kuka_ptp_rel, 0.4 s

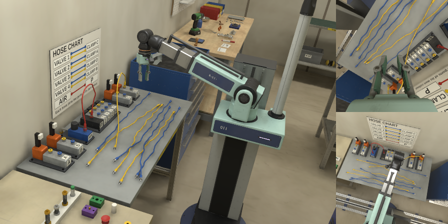R joints 94 105 62 77 4 -110 41, 25 -558 277, 8 8 -99, 72 -70 0, 26. Torso joints 706. Base. Camera 1712 34 1020, -86 -22 -46, -30 94 12

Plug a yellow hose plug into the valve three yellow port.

PTP_REL {A1 -3.55, A2 -4.84, A3 -5.7, A4 -6.1, A5 16.12, A6 0.51, A7 20.00}
